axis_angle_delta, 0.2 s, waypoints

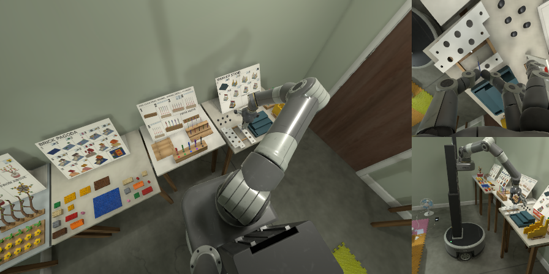R 562 -364 896, 10 2 -99, 86 -50 8, 0, tips 0 -11 176, 30 104 173, 0 10 178, -30 100 174. Base. Head -20 58. Camera 5 133 1835, 50 -18 -85, -34 -94 0

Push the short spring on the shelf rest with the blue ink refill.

position: 0.1 0.0 0.0; thumb: 0.0 0.5 -0.2; index: 0.0 0.0 0.0; middle: 0.0 -0.8 -0.3; ring: 0.0 0.0 0.0
base: 0.0 0.0 0.0
